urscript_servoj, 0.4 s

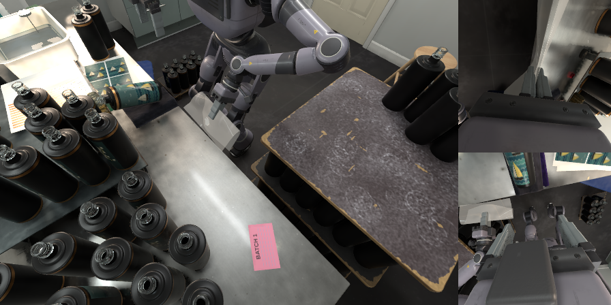R joints 118 0 -97 78 -62 89 -104, 401 47 299, 0 0 -100, 0 -100 0, 94. L joints 63 81 -104 139 13 -58 -4, 359 311 52, 62 1 -78, 78 1 62, 6. Torso joints 335. Camera 692 775 705, -35 -39 -85, -76 65 2
servoj([2.0528, -0.0081, -1.6936, 1.3541, -1.0740, 1.5601, -1.8106]) # right
rq_move(0) # right
servoj([1.1067, 1.4210, -1.8155, 2.4337, 0.2244, -1.0187, -0.0756]) # left
rq_move(238) # left
set_torso([0.335])

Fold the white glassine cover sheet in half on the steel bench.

servoj([1.2927, 1.4151, -1.6910, 2.4169, 0.8213, -1.1498, -0.3849]) # left
rq_move(241) # left
